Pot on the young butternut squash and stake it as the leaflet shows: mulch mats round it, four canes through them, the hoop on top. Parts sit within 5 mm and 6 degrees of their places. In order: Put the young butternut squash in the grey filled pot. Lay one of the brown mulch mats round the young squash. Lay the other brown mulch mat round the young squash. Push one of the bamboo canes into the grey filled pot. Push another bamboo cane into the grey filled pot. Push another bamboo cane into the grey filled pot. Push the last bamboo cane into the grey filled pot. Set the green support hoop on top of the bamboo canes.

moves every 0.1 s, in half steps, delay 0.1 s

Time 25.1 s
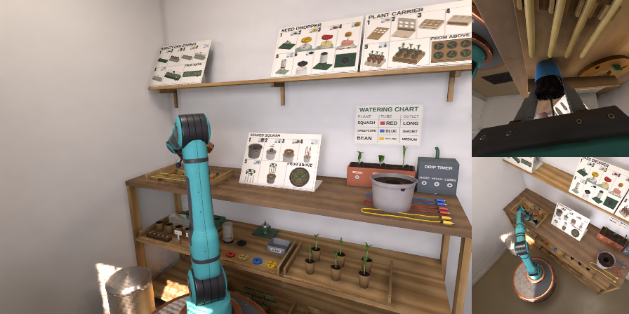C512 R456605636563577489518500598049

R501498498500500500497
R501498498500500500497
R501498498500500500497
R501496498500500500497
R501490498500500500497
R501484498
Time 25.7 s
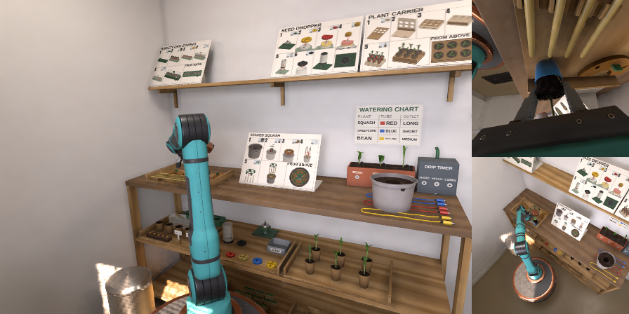C512 R456605636563577488518500598049

R501476498500500500497
R503472499500500500497
R502464496502500501497
R502460496
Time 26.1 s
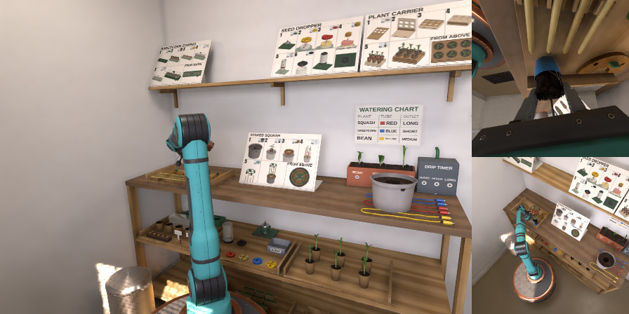C512 R456602636563577488518500598049

R502458496
R501458498
R501460498
R499464497499500497497
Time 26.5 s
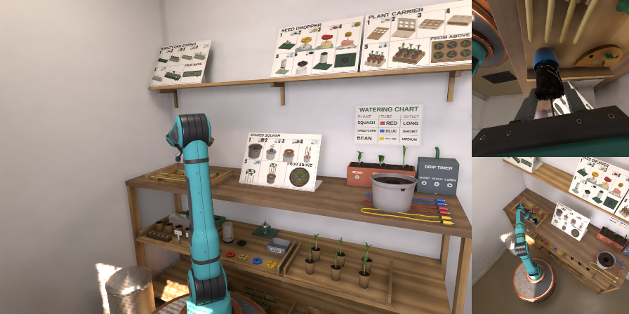C512 R456596636563577489518500598049

R500470496
R502478496
R502486496
hold
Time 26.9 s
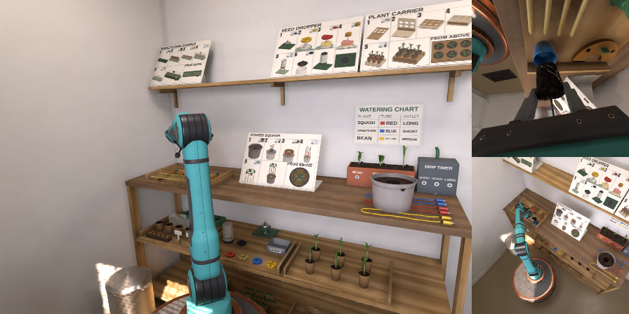C512 R456591636564576489518500598049

hold
hold
R506482492502498501500
R511466485502494501500
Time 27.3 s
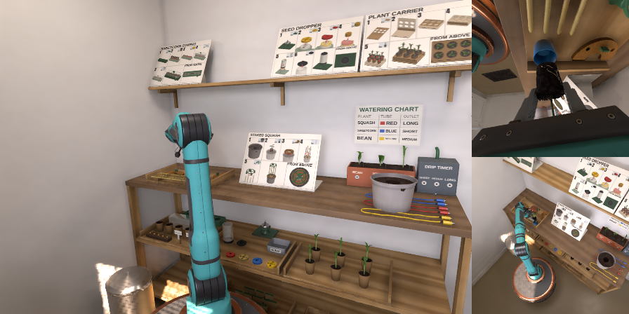C512 R456590636564576489518500598049

R520448476502490501500
R529440469500488500497
R547442460500486500497
R561450453500484500497
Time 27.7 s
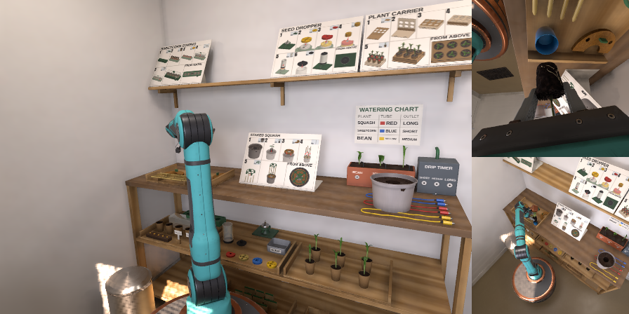C512 R460582632564577493512500599049

R577462447500482500500
R584472446500482500500
R595482446500482500500
R601490447501482498500
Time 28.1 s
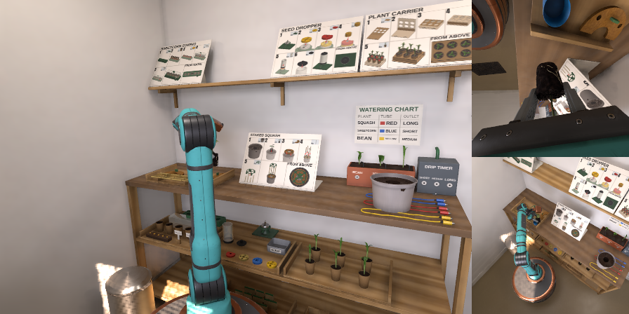C512 R473576624564577499501500600049

R604494446501482498500
R600496444501482498500
R598494443503482499500
R598492443503480499500
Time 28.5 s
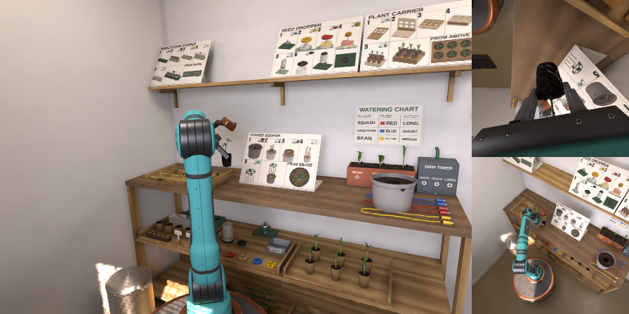C512 R491575615564577506490500600049

R598492443501480498500
R596494443501482498500
R595494444501482498500
R593492445500482500500
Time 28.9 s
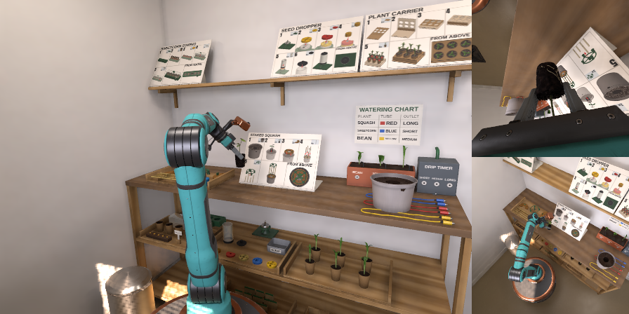C512 R508575605563577513479500598049

R593492445501482498500
R591494445501482498500
R594494444501482498500
R595492446501482498500
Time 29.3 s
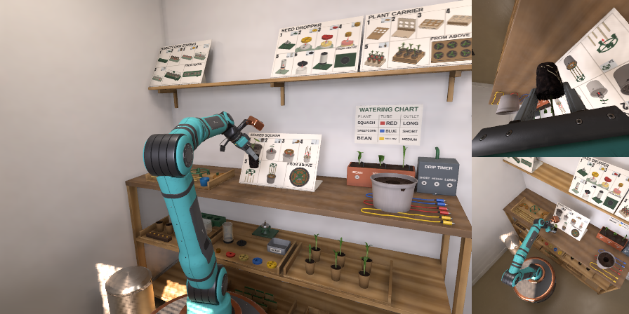C512 R524574596561577520468500595049

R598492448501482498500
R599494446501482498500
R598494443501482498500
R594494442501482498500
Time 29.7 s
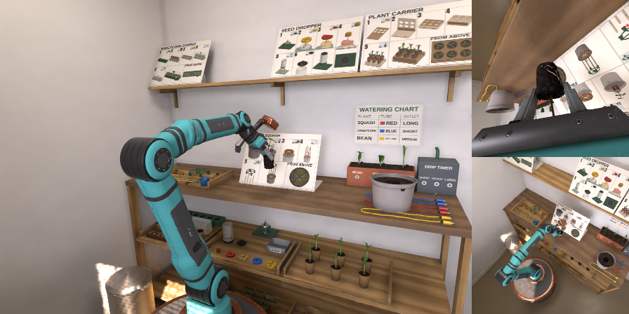C512 R541573587558577527457500590049

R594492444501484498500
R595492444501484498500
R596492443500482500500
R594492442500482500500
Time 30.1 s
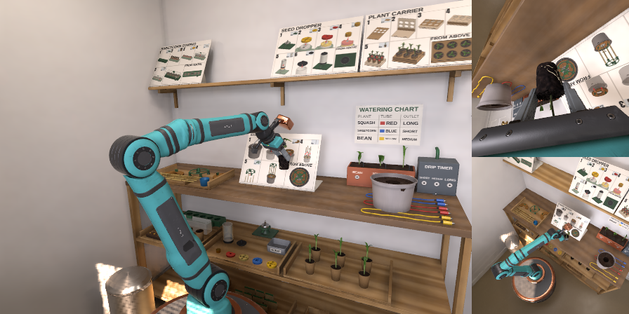C512 R558572577555577534448500585049

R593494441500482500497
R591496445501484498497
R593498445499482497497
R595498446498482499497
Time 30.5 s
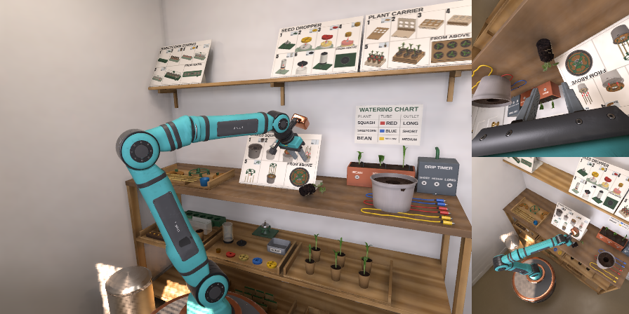C512 R574572567550577540439499579043

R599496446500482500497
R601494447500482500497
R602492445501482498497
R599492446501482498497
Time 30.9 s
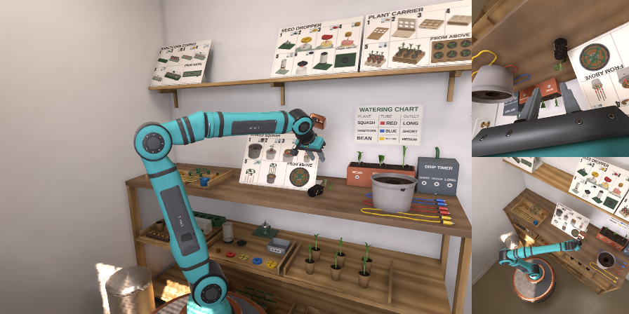C512 R591571558545577545430499571037

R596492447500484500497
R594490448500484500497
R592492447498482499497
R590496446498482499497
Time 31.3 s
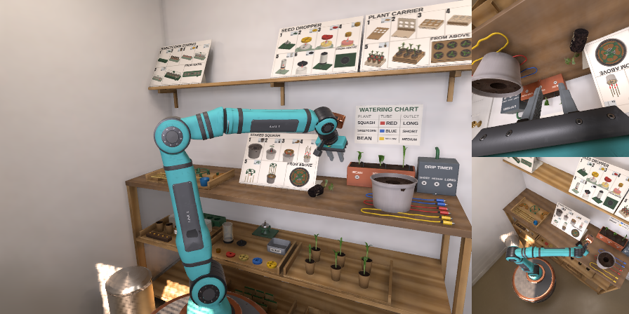C512 R608570549540577550423499563031

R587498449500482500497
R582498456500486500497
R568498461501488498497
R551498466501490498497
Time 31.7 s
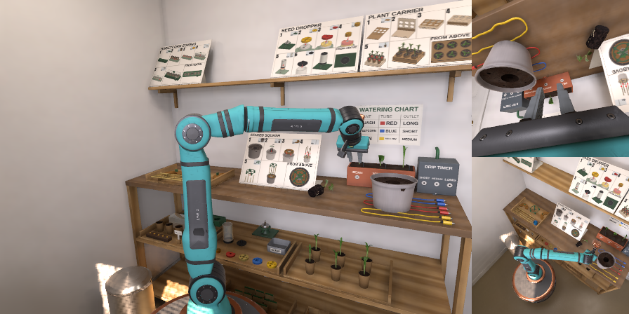C512 R624570541535577554416499555025

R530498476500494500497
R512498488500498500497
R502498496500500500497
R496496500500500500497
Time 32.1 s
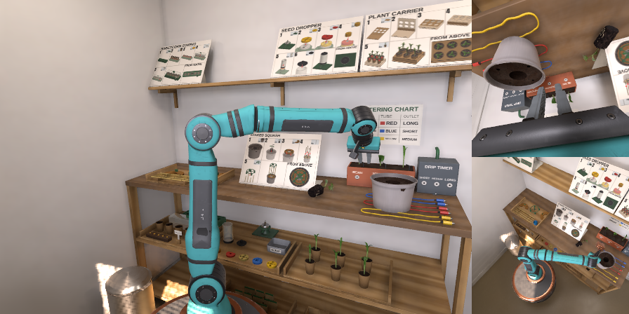C512 R629570537533577555415499552019

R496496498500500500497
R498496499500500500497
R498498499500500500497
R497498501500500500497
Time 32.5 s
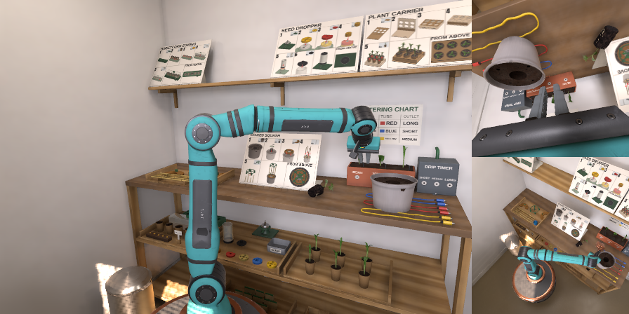C512 R629570537533577555414499552013

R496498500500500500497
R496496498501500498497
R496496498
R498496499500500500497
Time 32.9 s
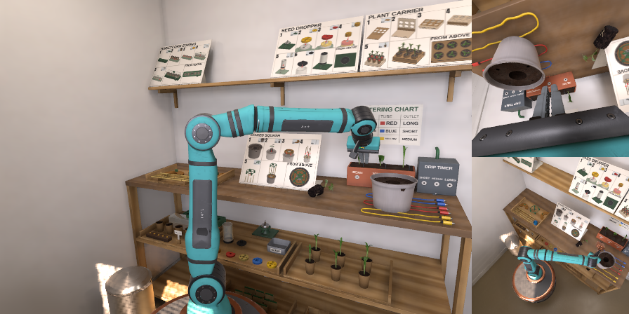C512 R629570537533576555414500552006

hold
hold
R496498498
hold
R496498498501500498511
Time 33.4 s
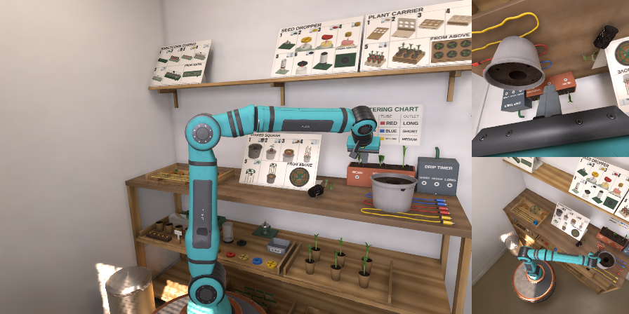C512 R629570537533577555414499552000

R490500507497502501500
R481506518493506506517
R466512531486510511500
R455518541482514516511
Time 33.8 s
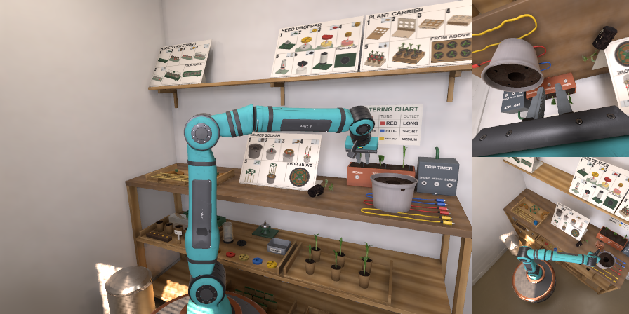C512 R628571539532578553416499554021

R441526552480518520500
R432532563477520522511
R425534569476522524500
R419532571474522523510
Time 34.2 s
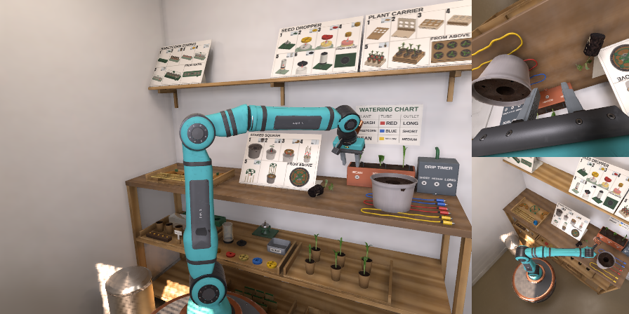C512 R618576548527588539422497563043

R419534573476522524500
R418536575476520524511
R421536576475520526500
R425532574475522526511
